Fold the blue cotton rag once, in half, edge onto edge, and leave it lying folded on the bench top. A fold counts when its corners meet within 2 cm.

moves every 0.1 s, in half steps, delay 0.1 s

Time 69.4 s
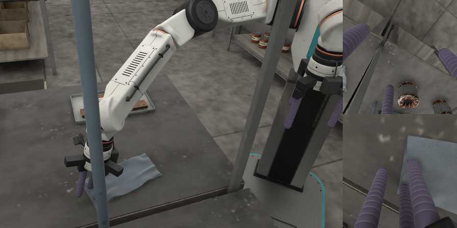C535 R454667385478596483495517598040e523567468 L592607406500600500592500460116e674494433

R505502491502500502509
R507502491
R507502493502500502506
R507502491
R505502493
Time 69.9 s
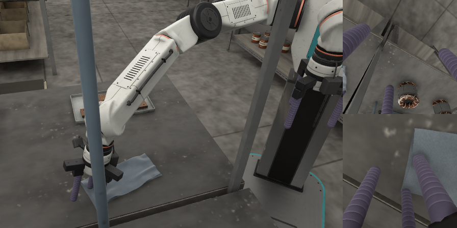C535 R455667382477596485495514599060e526570465 L592607406500600500592500460116e674494433

R507502495
R507502495
R509502494
R509502494
hold
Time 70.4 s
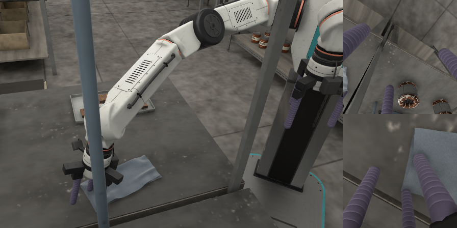C535 R455667380477596485495514599060e528574462 L592607406500600500592500460116e674494433

R508500501
R509496503
R507488503
R505472503
R505458503
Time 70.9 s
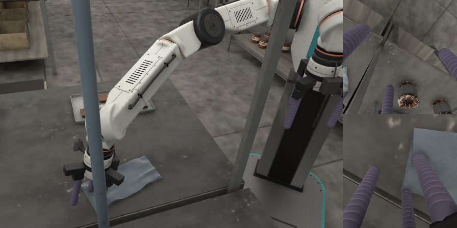C535 R455667379477596485495514599060e528572463 L592607406500600500592500460116e674494433

R505466503
hold
R505496503
hold
R505494505500500500511
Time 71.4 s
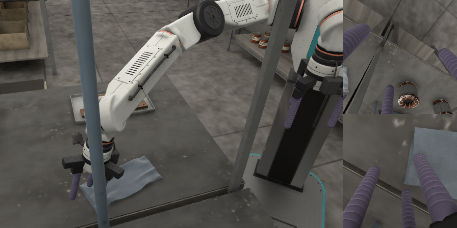C535 R455661379477596485495514599060e527568464 L592607406500600500592500460116e674494433

R506478509502500500500
R506458515502502498522
R511446531503502495500
R514442548503502495511
R516448562503502495500
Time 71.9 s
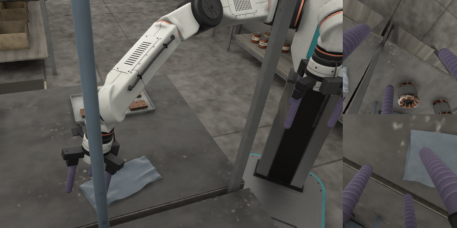C535 R456653384479597487496512599088e523555471 L592607406500600500592500460116e674494433

R517456570503502495511
R518462576503502495500
R518468576505502495511
R516476564505504493500e483480547
R514484550505504493500
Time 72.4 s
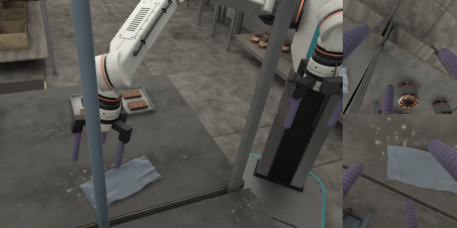C535 R461642403482598489498510599116e518539489 L592607406500600500592500460116e674494433

R509492533
hold
hold
hold
hold
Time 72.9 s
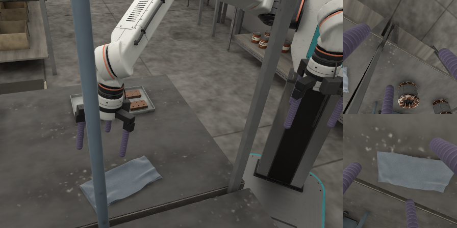C535 R462641408485598491500509600116e517538492 L592607406500600500592500460116e674494433

hold
hold
hold
hold
hold
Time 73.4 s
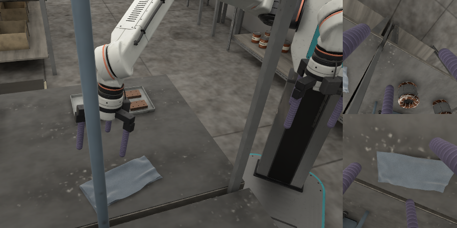C535 R462641408485598492500509600116e517538492 L592607406500600500592500460116e674494433

R502496502
hold
hold
hold
hold
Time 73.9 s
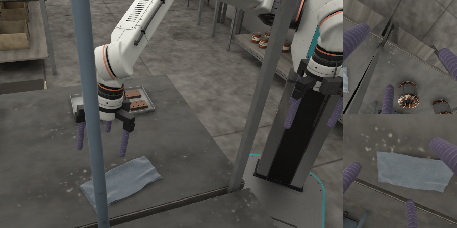C535 R462641408485598492500509600116e517538492 L592607406500600500592500460116e674494433

done
